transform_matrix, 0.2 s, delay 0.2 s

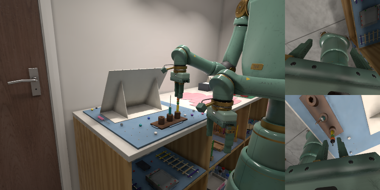R 387 -208 944, 0 0 -100, 25 -97 0, 26. L 334 100 848, 0 0 -100, 0 -100 0, 110. Base. Camera 657 617 1142, -9 -97 -23, -100 10 0
right matrix: 0.968 0.251 -0.003 0.387 0.251 -0.968 -0.002 -0.208 -0.004 0.001 -1.000 0.944; gripper: 0.026
left matrix: 1.000 0.000 -0.001 0.334 0.000 -1.000 0.000 0.100 -0.001 0.000 -1.000 0.848; gripper: 0.110
base: 0.000 0.000 0.000

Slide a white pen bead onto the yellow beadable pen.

right matrix: 0.969 0.247 -0.003 0.378 0.247 -0.969 -0.002 -0.210 -0.003 0.001 -1.000 0.945
left matrix: 1.000 0.000 0.000 0.334 0.000 -1.000 0.000 0.099 0.000 0.000 -1.000 0.848
